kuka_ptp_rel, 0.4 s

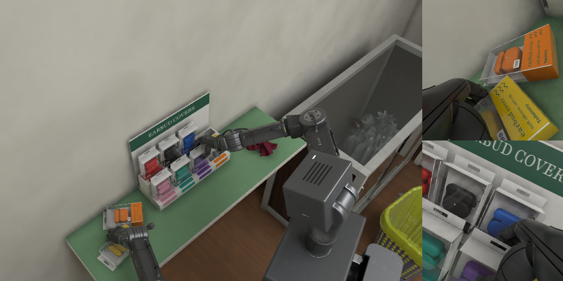R joints 70 70 -96 97 27 -29 91, 583 -361 981, 28 24 -93, 93 -31 20, 29, tips 12 16 105, 18 57 105, 3 57 105, -10 57 102, -23 58 92. L joints 49 11 -57 56 22 -53 36, 654 68 874, 1 3 -100, -99 14 -1, 81, tips 13 9 103, 17 -88 104, 3 -86 105, -11 -86 102, -23 -83 88. Torso joints 834. Base. Camera 93 479 2207, 30 -57 -76, -87 -49 3

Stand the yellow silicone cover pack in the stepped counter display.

R: PTP_REL {A1 4.75, A2 2.58, A3 -0.08, A4 4.67, A5 6.51, A6 -4.09, A7 -5.59}
R: GRIP(36.8)
R: SET_thumb({thumb_x 0.2, thumb_y -5.0, thumb_z 0.1})
R: SET_index({index_x 0.0, index_y 6.2, index_z 0.1})
R: SET_middle({middle_x 0.0, middle_y 6.0, middle_z 0.0})
R: SET_ring({ring_x 0.0, ring_y 6.2, ring_z 0.1})
R: SET_little({little_x 0.0, little_y 6.2, little_z 0.0})
L: PTP_REL {A1 0.50, A2 1.65, A3 0.26, A4 5.02, A5 0.00, A6 -3.87, A7 0.13}
L: GRIP(69.2)
L: SET_index({index_x 0.4, index_y -0.2, index_z 0.9})
L: SET_middle({middle_x 0.7, middle_y 1.1, middle_z 0.8})
L: SET_ring({ring_x 0.7, ring_y 1.0, ring_z 0.2})
